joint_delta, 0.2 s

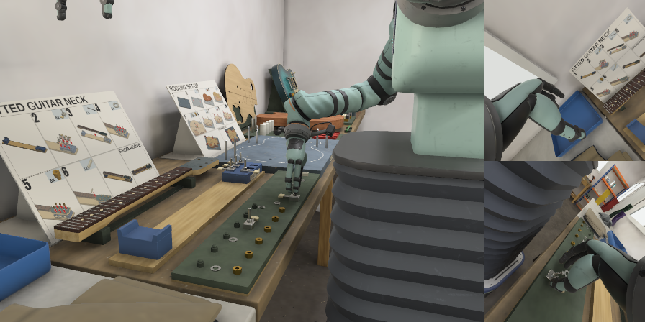R joints 13 53 -44 120 88 -67 -26, 266 -151 38, 0 0 -100, 0 100 0, 32, tips 12 17 105, 18 62 106, 3 62 105. L joints 81 75 -56 107 103 -94 80, 508 254 400, 0 0 -100, -100 0 0, 47, tips 13 2 104, 12 -80 105, 5 -36 62. Torso joints 385. Base. Camera 77 774 329, 32 -92 -24, -94 -33 0

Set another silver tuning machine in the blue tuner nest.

R498498499497498502496499t500500500i500500500m500500500 L500500500500500500500499t500500500i500501500m500500500 B500500500
